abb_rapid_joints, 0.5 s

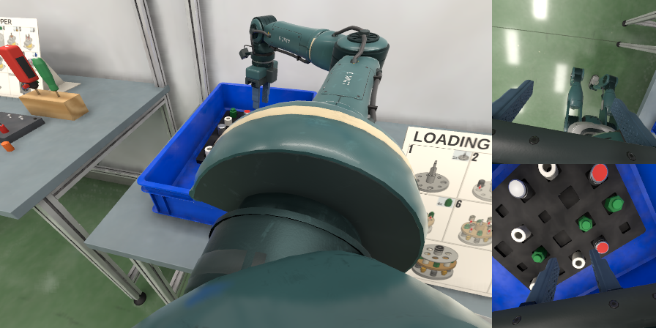R joints 66 106 -69 66 -84 90 -20, 216 -736 145, 0 -1 -100, -31 -95 1, 44. L joints 157 43 -121 99 138 -103 48, 353 221 407, 0 0 -100, 0 -100 0, 110. Torso joints 320. Base. Head -72 42. Camera 55 -79 474, 23 -71 -67, -95 -31 0
T_ROB_R: MoveAbsJ [66.3,105.5,-69.0,66.1,-84.0,90.5,-20.1], vmax, fine, tool0;
T_ROB_R: g_MoveTo 44.1;
T_ROB_L: MoveAbsJ [157.5,42.9,-121.1,99.0,138.0,-103.3,48.3], vmax, fine, tool0;
T_ROB_L: g_MoveTo 110.0;
Set_torso [319.8];
Set_base [0.0,0.0,0.0];
Set_head [-72.0,42.0];

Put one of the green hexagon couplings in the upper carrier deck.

T_ROB_R: MoveAbsJ [62.0,96.8,-76.6,49.1,-78.8,80.5,-21.5], vmax, fine, tool0;
Set_base [-0.2,0.0,0.0];
Set_head [-71.9,42.0];
